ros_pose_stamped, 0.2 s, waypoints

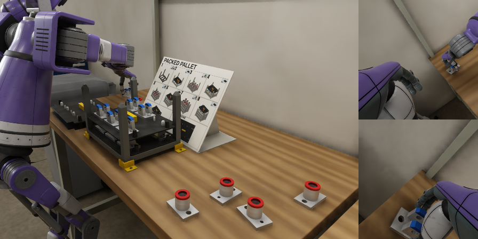R 596 143 30, 1 0 -100, 100 -10 1, 59, tips 15 10 124, 24 83 126, 7 83 126, -10 40 66. L 400 370 308, 0 0 -100, -96 30 0, 53, tips 15 -13 125, 24 -81 125, 7 -81 125, -10 -40 66. Base. Camera -473 -1000 451, 75 55 -36, 59 -81 0
right_pose: {position: {x: 0.5961, y: 0.1432, z: 0.0302}, orientation: {x: 0.741, y: 0.672, z: 0.003, w: 0.004}}
right_gripper: {position: 0.0586}
right_thumb: {thumb_x: 0.0152, thumb_y: 0.0096, thumb_z: 0.1244}
right_index: {index_x: 0.0239, index_y: 0.0833, index_z: 0.1256}
right_middle: {middle_x: 0.0070, middle_y: 0.0830, middle_z: 0.1258}
right_ring: {ring_x: -0.0098, ring_y: 0.0404, ring_z: 0.0658}
left_pose: {position: {x: 0.3997, y: 0.3697, z: 0.3080}, orientation: {x: 0.594, y: -0.805, z: 0.002, w: 0.001}}
left_gripper: {position: 0.0526}
left_thumb: {thumb_x: 0.0148, thumb_y: -0.0132, thumb_z: 0.1245}
left_index: {index_x: 0.0241, index_y: -0.0807, index_z: 0.1254}
left_middle: {middle_x: 0.0068, middle_y: -0.0810, middle_z: 0.1254}
left_ring: {ring_x: -0.0098, ring_y: -0.0401, ring_z: 0.0659}
base: {forward: 0.0000, left: 0.0000, turn_left: 0.000}

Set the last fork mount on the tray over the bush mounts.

right_pose: {position: {x: 0.5962, y: 0.1432, z: 0.0304}, orientation: {x: 0.741, y: 0.672, z: 0.003, w: 0.004}}
right_gripper: {position: 0.0463}
right_thumb: {thumb_x: 0.0152, thumb_y: 0.0186, thumb_z: 0.1244}
right_index: {index_x: 0.0239, index_y: 0.0753, index_z: 0.1256}
right_middle: {middle_x: 0.0060, middle_y: 0.0740, middle_z: 0.1259}
right_ring: {ring_x: -0.0098, ring_y: 0.0402, ring_z: 0.0652}
left_gripper: {position: 0.0525}
left_thumb: {thumb_x: 0.0148, thumb_y: -0.0125, thumb_z: 0.1245}
left_index: {index_x: 0.0242, index_y: -0.0806, index_z: 0.1254}
left_middle: {middle_x: 0.0068, middle_y: -0.0809, middle_z: 0.1254}
left_ring: {ring_x: -0.0098, ring_y: -0.0401, ring_z: 0.0660}
